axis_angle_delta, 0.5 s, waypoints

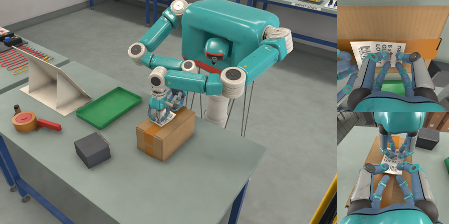R 410 -2 165, 84 20 -50, -18 -77 -61, 27, tips 0 -20 123, 20 0 123, 0 20 123, -20 0 123. L 493 5 147, 1 -1 -100, 64 77 0, 21, tips 0 18 123, 17 0 123, 0 -16 123, -18 0 123. Base. Camera 1216 721 969, -59 -53 -61, -68 73 1

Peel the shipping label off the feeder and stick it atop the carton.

right position: -0.2 -2.1 2.1; gripper: 5.9; thumb: 0.0 -1.6 0.0; index: 1.6 0.0 0.0; middle: 0.0 1.7 0.0; ring: -1.6 0.0 0.0
left position: -0.1 0.1 0.8; rotation: 0.02 0.07 1.00 4.5; gripper: 3.8; thumb: 0.0 0.6 0.0; index: 1.1 0.0 0.2; middle: 0.0 -1.2 0.1; ring: -0.5 0.0 0.0
base: 0.0 0.0 0.0
